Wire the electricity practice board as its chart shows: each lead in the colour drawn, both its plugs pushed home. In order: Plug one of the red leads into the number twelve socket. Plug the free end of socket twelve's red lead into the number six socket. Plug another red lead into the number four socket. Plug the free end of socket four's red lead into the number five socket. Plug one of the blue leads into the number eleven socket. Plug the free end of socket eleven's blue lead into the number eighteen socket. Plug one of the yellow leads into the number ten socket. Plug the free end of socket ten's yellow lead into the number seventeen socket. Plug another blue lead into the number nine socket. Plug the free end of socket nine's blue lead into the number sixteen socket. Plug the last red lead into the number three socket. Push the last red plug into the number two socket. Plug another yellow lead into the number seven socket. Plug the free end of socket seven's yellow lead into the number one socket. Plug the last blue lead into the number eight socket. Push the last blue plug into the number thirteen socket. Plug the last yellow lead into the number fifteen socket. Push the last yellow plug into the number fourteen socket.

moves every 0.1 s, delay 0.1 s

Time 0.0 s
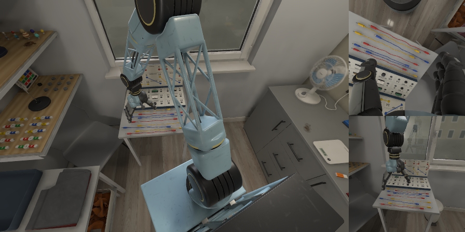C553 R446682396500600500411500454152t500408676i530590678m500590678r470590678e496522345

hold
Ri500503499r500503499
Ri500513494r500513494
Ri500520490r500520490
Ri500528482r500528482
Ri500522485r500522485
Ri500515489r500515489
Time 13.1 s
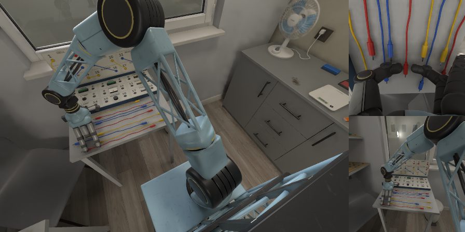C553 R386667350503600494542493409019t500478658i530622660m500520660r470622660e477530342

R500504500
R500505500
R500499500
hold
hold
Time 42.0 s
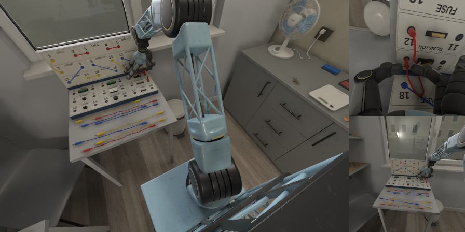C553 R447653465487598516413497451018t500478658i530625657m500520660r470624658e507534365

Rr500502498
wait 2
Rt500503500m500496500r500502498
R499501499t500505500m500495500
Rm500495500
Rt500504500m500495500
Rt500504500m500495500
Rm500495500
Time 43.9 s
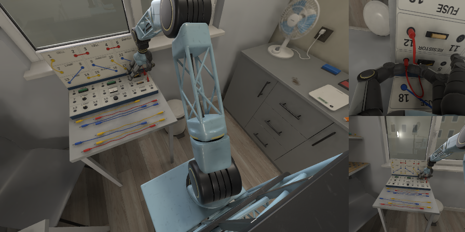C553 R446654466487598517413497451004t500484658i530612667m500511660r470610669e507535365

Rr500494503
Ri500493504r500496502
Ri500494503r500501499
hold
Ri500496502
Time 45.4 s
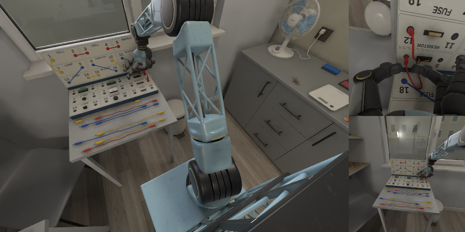C553 R447648465487598516413496451022t500477658i530623659m500522660r470622659e508532362

R498452468497500499500
R495465453496499498500
R491480442495499497500
R492491437494500497500
R492499436493500497500
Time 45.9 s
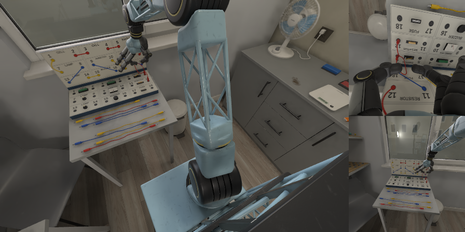C553 R445626445488599511413495451021t500477658i530625657m500521660r470625657e511519346

R493502435493500496500
R494504435493500496500
R494505435494499497500
R496504446495499497500
R497502461495500498500
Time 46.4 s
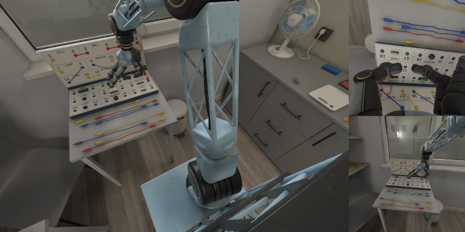C553 R441627411494600501413495451021t500477658i530625657m500521660r470625657e512509328

R498502480
hold
R500501499
hold
hold
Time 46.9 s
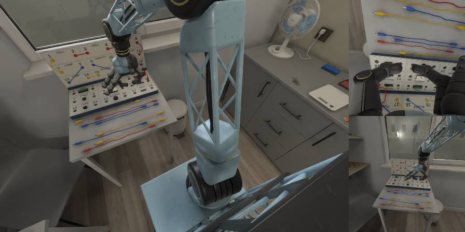C553 R441628400495600498413495451021t500477658i530625657m500521660r470625657e512507324

R496502492500495500500t500501500m500498500
R489505482500488500500
R479509466500480500500m500499500
R471512454500473500500
R467515445500468500500
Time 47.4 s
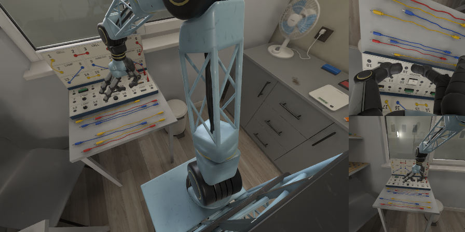C553 R436630392496600496422494437019t500478658i530625657m500520660r470625657e511507323

R467516442499466500500
R466516443499465500500
R465516444499465500500
R465516445499466501500
R466516445498466501500
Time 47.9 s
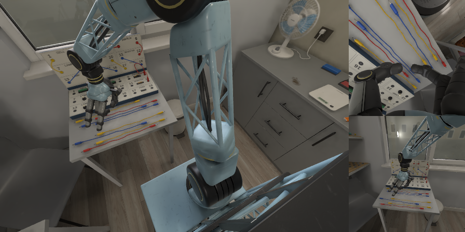C553 R417638362500600495475495403019t500478658i530625657m500520660r470625657e505508322

R467516446499468500500
R468518447499470500500
R469523449499476501500e470512506
R473528455499483501500
R480525467499490500500
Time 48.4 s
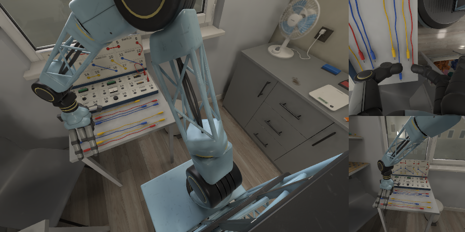C553 R399649333503600494532493405019t500478658i530625657m500520660r470625657e491513325

R488518480500495501500
R495509491
hold
hold
hold
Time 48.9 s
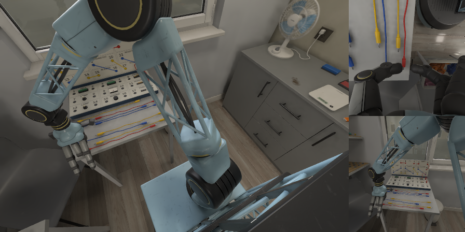C553 R393657322503600494541493409019t500478658i530625657m500520660r470625657e483518326

hold
R498507502
R497514503
R497520503
R498520502
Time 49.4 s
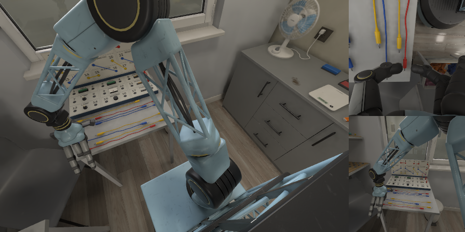C553 R393661323503600494541493409019t500478658i530625657m500520660r470625657e480520329

R499517501
R500512500
R500505500500500500500
hold
hold
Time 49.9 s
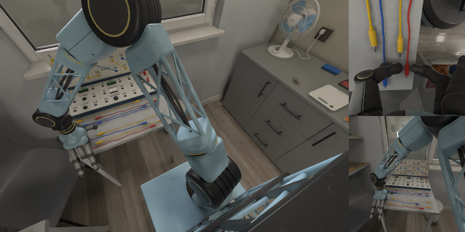C553 R392668324503600494541493409019t500478658i530625657m500520660r470625657e477523331

hold
hold
hold
hold
R501500500t500503500m500496500
R502500500t500505500m500495500
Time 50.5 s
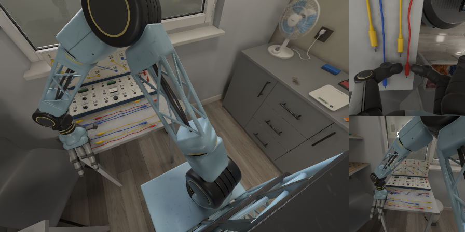C553 R392668324503600494541493409019t500478658i530625657m500520660r470625657e477523331

Rm500495500
Rt500504500m500495500
Rt500504500m500495500
Rm500495500
Rt500501500m500499500
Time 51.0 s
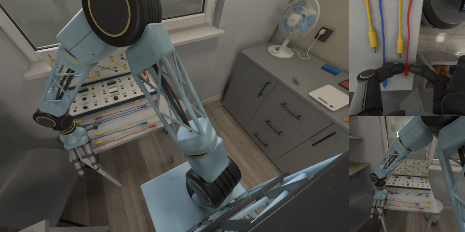C553 R392668324503600494541493409007t500483658i530625657m500513660r470625657e477523331

R500499500t500501498i500498502m500496497r500498502
R500495500t500504497i500494505m500492495r500494505
R501489501t500502498i500493506m500495497r500493506
R503475503500502500500t500503499m500495498r500492506
R507460507500507500500t500503498i500494505r500492506
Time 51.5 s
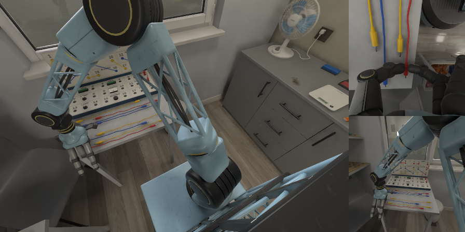C553 R393666324503600494541493409005t500484658i530620661m500512660r470620661e478521330

R512447515500516499500t500504498i500494504m500494497r500492506
R516442522499526498500t500505498i500495504m500493497r500493505
R519442527499534497500t500505497i500496503m500492496r500492505
R520444530499539496500t500506497i500494504m500491496r500493504
R522449533498540495500i500496503m500490495r500493504
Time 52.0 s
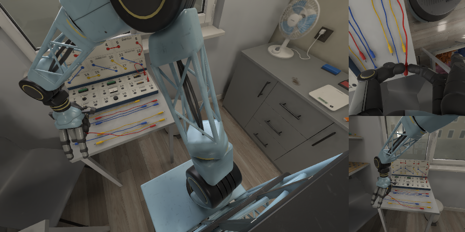C553 R399638333502600493506492400004t500484658i530613666m500512660r470609668e495510319

R523457537497539494500t500507496i500496502m500489494r500493504
R525473545494535492500i500496502m500488494r500493504
R525488554491530490500t500508496i500497502r500493503
R525503561487526488500i500494504r500495503
R526512563484523488500i500493504m500488493r500496502
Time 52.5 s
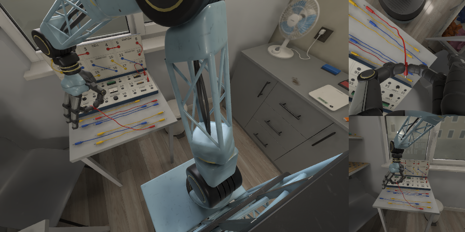C553 R412619355506598482441489420004t500484658i530607671m500511660r470599674e503507318

R527518563483521490500i500497502
R526522559484520492500
R521532549486516493500i500499500
R515543540487510495500i500500499r500499500
R509554530490506497500
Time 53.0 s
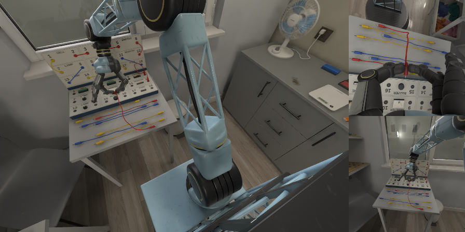C553 R425629385509587452414482452004t500484658i530603673m500511661r470595676e498523347

R506558522493503498500i500497501
R504553514495501499500i500494503e487534530
R503544509496500499500
R502528504
R501515502
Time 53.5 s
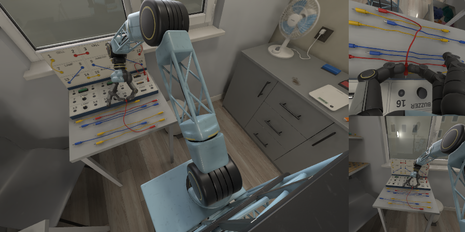C553 R428656396510579439411479459004t500484658i530597675m500511661r470594676e492543367

R501505500
hold
R500500500
hold
hold
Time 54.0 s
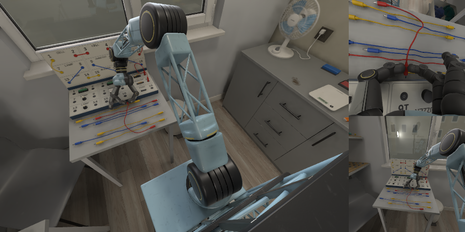C553 R428660396510579439411479459004t500484658i530596676m500511661r470594676e491545368

hold
R500498502501501500500
R500495505502501501500
R499491506505501502500
R498489506510502502500
R498489506520504504500e520467476
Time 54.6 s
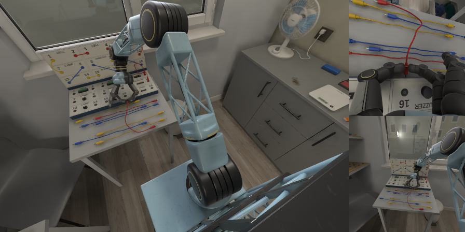C553 R428658398508581442411480460004t500484658i530596676m500511661r470594676e492542367

R498489506528505507500e534458470
R498490505531504508500e532456462
R496493504532504508500e519458452
R496495504531503508500
R497493505529502507500
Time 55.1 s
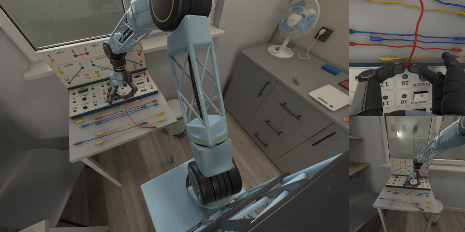C553 R426654402495599485409489459004t500484658i530596676m500511661r470595676e504523350

R498485504521501506500
R498474501511500503500
R501459500505500501500
R500447499
R500439500
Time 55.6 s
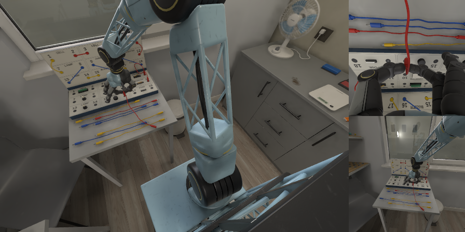C553 R426643404487598516409495459004t500484658i530596676m500511661r470595676e507511329

R499439503
R490451512
R477467523
R464484533
R457492539
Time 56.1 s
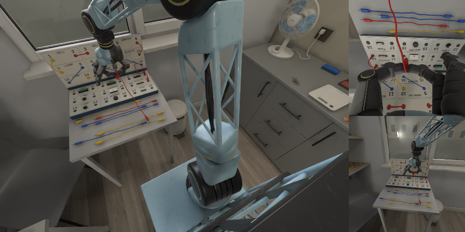C553 R421615409486598517409495459004t500484658i530596676m500511661r470595676e510507324

R464504543500499500500
R479517546500497500500
R492525548500496501500
R499528550501495501500
R501532543501496501500
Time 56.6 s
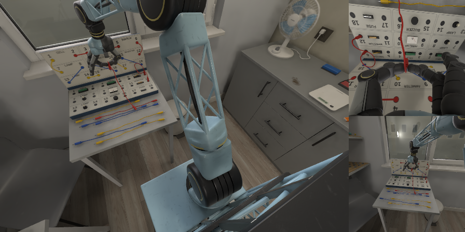C553 R406618432487598515411495456004t500484658i530596676m500511661r470595676e498522345

R500534531501497501500
R500535518
R501536507
R501535502
R500532501
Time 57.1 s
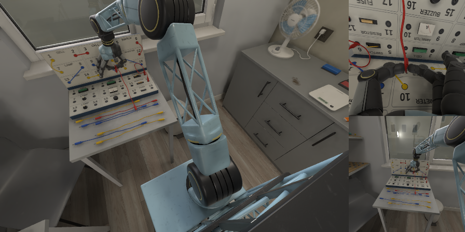C553 R406636446485598515413494451004t500484658i530596676m500511661r470595676e495533358

R500526501
R500518501
R500508501
hold
hold
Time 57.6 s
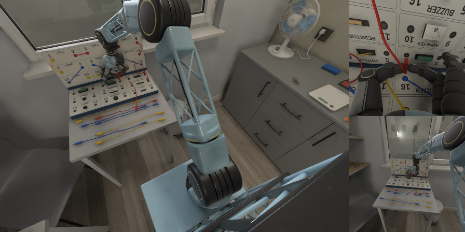C553 R406648447485598516413494451004t500484658i530596676m500511661r470595676e493536361

R500500500
hold
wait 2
R500501500499500499500
R498503500498499497500
R497505500498499496500
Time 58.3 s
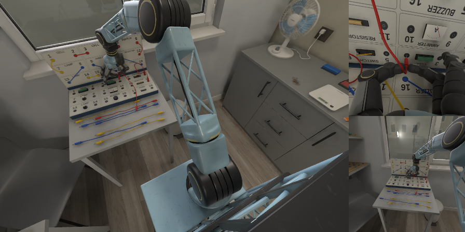C553 R406648447486598515413495451004t500484658i530596676m500511661r470595676e493537362

R497505500498500497500
R499502500
R500503500500500499500
R500504501
R499504502
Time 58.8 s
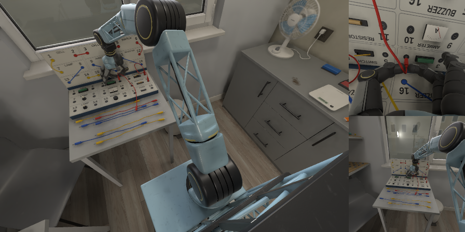C553 R405650447490599513413497451004t500484658i530596676m500511661r470595676e490540363

R500504501
R500504500
R499504500
hold
hold
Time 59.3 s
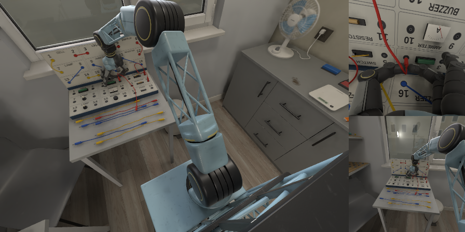C553 R405652447490599513413498451004t500484658i530596676m500511661r470595676e489541364

hold
hold
R500504500t500511493m500482489r500501500
R501506500t500513492m500479487
R501509500i500499500m500479487
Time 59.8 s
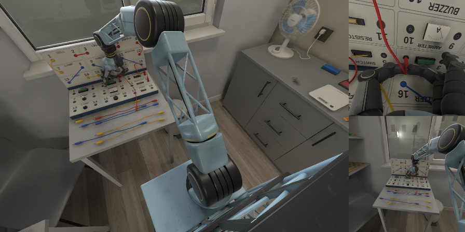C553 R405652447490599513413498451004t500484658i530596676m500511660r470595676e489541364

R500511500t500514492r500499500
R500512500
R500511500
R500511500
hold
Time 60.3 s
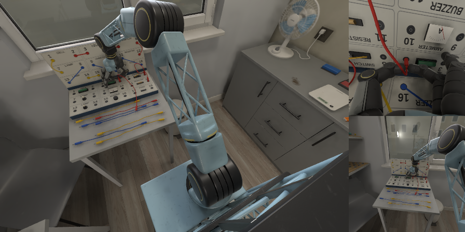C553 R405654448490599513413498451004t500485658i530595676m500512660r470594676e488542365

hold
hold
hold
hold
R500512499
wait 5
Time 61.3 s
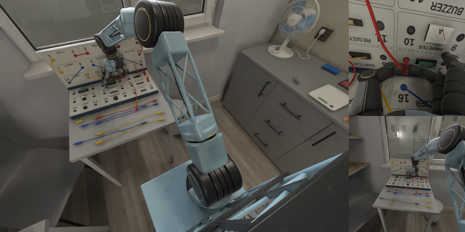C553 R405655447490599513413498451003t500485657i530595676m500512660r470594676e488542365

hold
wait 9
R500507500t500512494m500480488r500501500
R500505500t500506497i500509496m500488493r500509496
R500502500t500497500i500517491m500501498r500517491
R500499500t500492501i500522487m500510501r500522487
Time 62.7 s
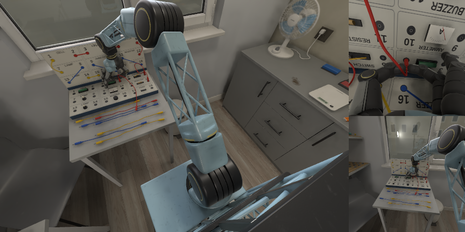C553 R405655447490599513413498451001t500486657i530596676m500510659r470597675e488542365

R500494499t500490501m500512501
R500487499t500491502i500514489r500515489
R502476496500500501500t500496501i500510492m500504501r500509492
R505466491499500502500
R513462478497500501500
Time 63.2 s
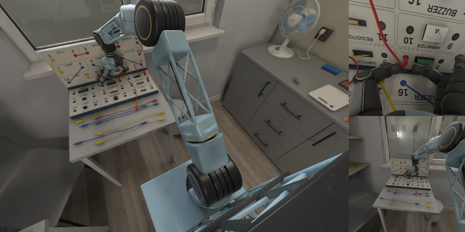C553 R405649446490599513413497451022t500477658i530621660m500521660r470622659e490539362

R519465465496500500500
R524479455496500498500
R527493450495500497500
R526502447494499497500
R527503445494499497500
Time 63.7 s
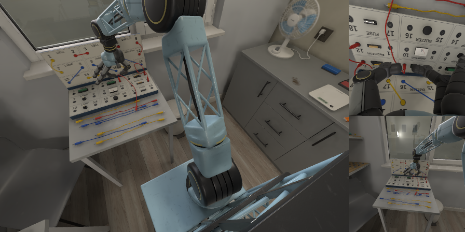C553 R416636427490599507413495451021t500476658i530625657m500521660r470624657e501523349

R528502444494500497500
R528502446494500497500
R524503457495500497500
R516503470496500498500
R508502484
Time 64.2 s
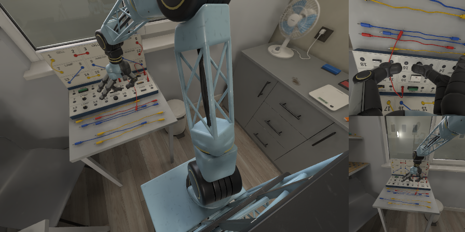C553 R430637400494600499413495451021t500476658i530625657m500521660r470624657e509512333

hold
hold
hold
hold
R503508499494501497500t500502500m500499500
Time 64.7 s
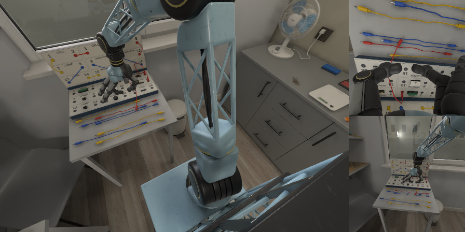C553 R432637396495600497413494451021t500476658i530625657m500521660r470624657e511511331

R508518499487503494500
R513529500479505491500e481526540
R517535498474506490500m500499500e469533543
R515534497474505491500e469535541
R513527498479504492500
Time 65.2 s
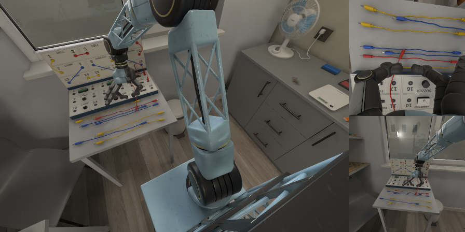C553 R438648394505595470409492459019t500478658i530625657m500520660r470625657e503521346

R509516498487503495500
R504507499494502498500
hold
hold
hold
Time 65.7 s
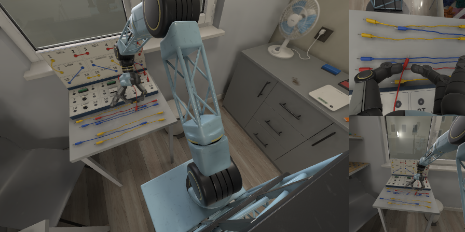C553 R442656393510586450407491465018t500478658i530625657m500520660r470625657e498531357

hold
R500508499500498500500
R500515499
R500521499500498500500
R500521499500498500500
R500517499
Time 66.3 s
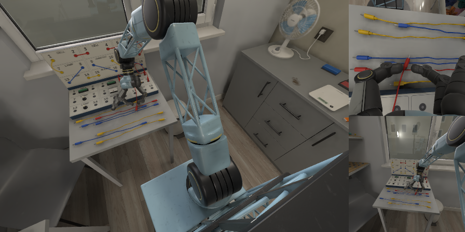C553 R442662393512586450408491463018t500478658i530625657m500520660r470625657e496533359

R500511500
R500505500
hold
R500500500
hold
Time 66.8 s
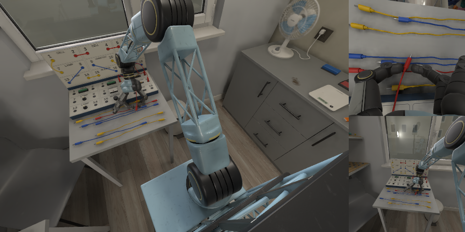C553 R442667393512586450408491462018t500478658i530625657m500520660r470625657e495536361

hold
hold
R500500501t500503500m500496500
Rt500505500m500495500
R500500501m500495500
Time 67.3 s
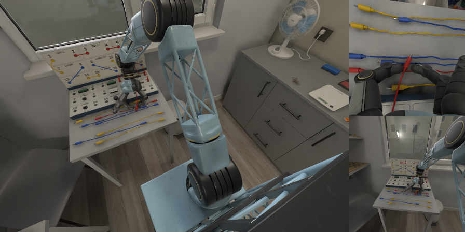C553 R442667393512586450408491462017t500479658i530625657m500519660r470625657e495536361

Rt500504500m500495500
Rt500504500m500495500
Rt500499500m500499500
Rt500501498i500498502m500495497r500498503
R501499500t500504496i500494505m500491494r500495505
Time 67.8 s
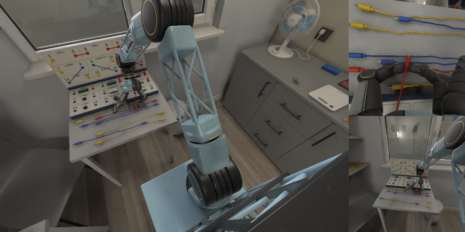C553 R441667393512586450408491462007t500483659i530625657m500514661r470625657e495536361

R501496500501500500500t500507495i500491507m500488492r500493506
R501489500502500501500i500492507m500489494r500492506
R502474499506499503500t500508496i500492506m500489494r500492506
R504462499512498505500i500492506r500492506
R505462498518497507500i500492506r500492505e528460457
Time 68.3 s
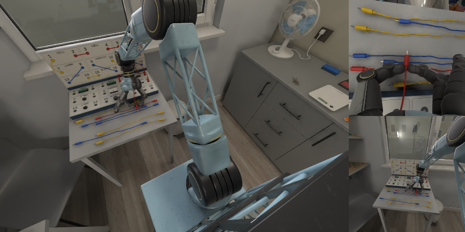C553 R442662393511588454408491461005t500483657i530616665m500511659r470616664e498531357

R505469499521496508500t500508496i500492505m500488494r500492505e536462457
R506473500523496510500i500494504r500492505e538465456
R503475506525496512500i500498501r500492505e532467451
R500479515528495514500i500497502r500492505
R491486531526496514500r500493504
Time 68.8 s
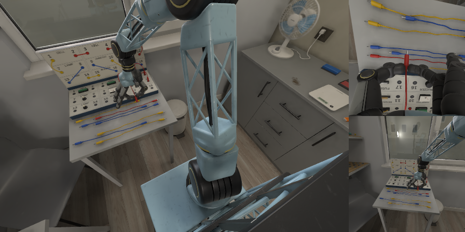C553 R444645395496600492413493452004t500484657i530606672m500512660r470604672e514511333

R482494544520497512500
R476501556515499510500
R475503561514500509500i500501499
R475503563514500508500
R475504563514499508500
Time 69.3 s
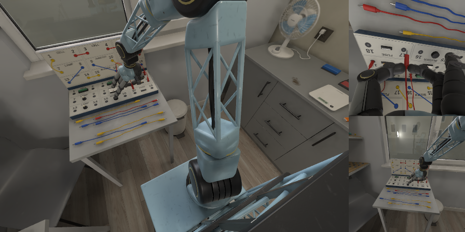C553 R434641419476593526416494446004t500484657i530603673m500512660r470598676e515510332

R475505561513499509500i500498501r500499500
R476506557513500509500
R479510547512500507500
R484514535510500506500i500497501r500498501
R491514523507501504500
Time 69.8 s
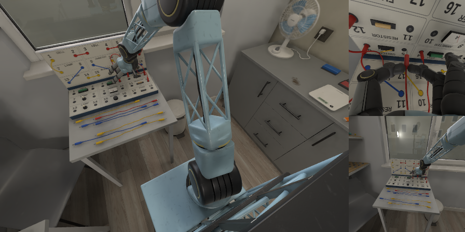C553 R421644450463581545418495443004t500484657i530602673m500512660r470596676e507520347

R495511514504501503500
R497506506t500508496i500496502m500486493r500499500
R500504503
R500502500501500500500
hold
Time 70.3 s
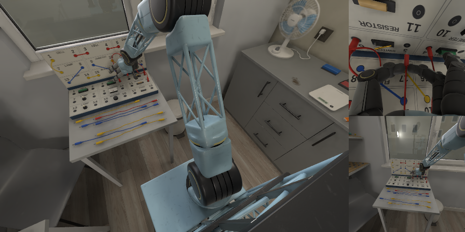C553 R418648457460577550418494443004t500484658i530597675m500511660r470594677e503524351

Rt500510495i500498500m500486492
hold
hold
hold
R500503501501500500500
